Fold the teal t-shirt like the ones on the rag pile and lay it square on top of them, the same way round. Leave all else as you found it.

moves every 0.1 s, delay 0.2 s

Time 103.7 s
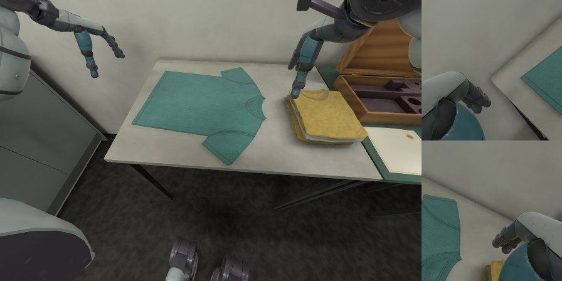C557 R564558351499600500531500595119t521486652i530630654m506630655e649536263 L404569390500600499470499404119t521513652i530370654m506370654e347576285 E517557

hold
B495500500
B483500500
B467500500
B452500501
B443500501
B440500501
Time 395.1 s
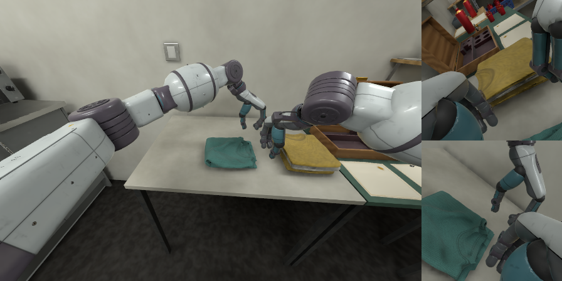C535 R555575355500600500497500600036t522530653i530586655m506586655e656537269 L549577399500600499400500496036t521470653i530414654m506414654e435540334 E503535

R490506506500517499500 L493505500500505500500
R490507506500518499500e479499527 L493506500500505500500
R490507506500519499500 L494506501500505500500
R491506506500519499500 L494505501500505500500
R491507505499519499500 L495506500500505500500
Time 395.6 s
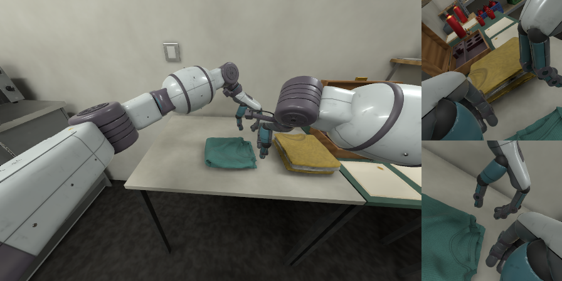C535 R550578358499600500528500596036t522530653i530586655m506586655e648539281 L545580399500600500400500505036t521470653i530414654m506414654e434542334 E503535

R491508505500518499500 L495506500500504500500
R491508505500516499500e480501521 L495507500499504500500
R492508505500515499500e483493518 L495507500499503500500
R493507505500514500500e484485516 L497507500500503500500
R493508503500514500500e484483515 L497507500500503500500
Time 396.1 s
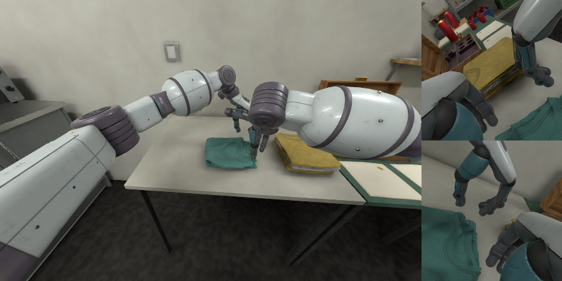C535 R545582361500600500556500583036t522530653i530586655m506586655e638540293 L543583399500600499401500513036t521470653i530414654m506414654e434544333 E503535

R494508503500513500500e483481514 L497507500500503500500
R494507503500513499500e485482513 L497507500500503500500
R495507503499512499500e485482512 L497507500500503500500
R495507503499511500500e485483511 L498507500500503501500
R497506503500511500500e486481509 L499507500500503501500
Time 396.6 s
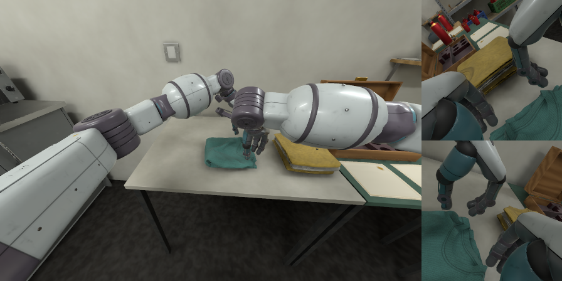C535 R542586363500600500574500567036t522530653i530586655m506586655e630532300 L541587399500600499402501518036t521470653i530414654m506414654e435546333 E503535

R497506502500510500500e487484508 L500507499500502500500
R497505501500508500500e488488507 L499505499500502500500
R498504500500505500500
L500501500
R501500500
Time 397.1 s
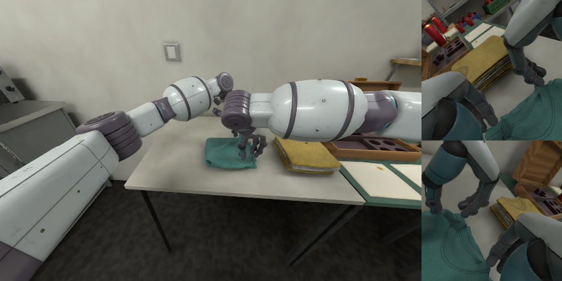C535 R540589364500600500584500554036t522530653i530586655m506586655e623524305 L540590399500600499402500522036t521470653i530414654m506414654e435548333 E503535

hold
hold
R499504501e498497501 L500504500
R499508501e498495501 L499509500
R498511501e496494502 L499513501
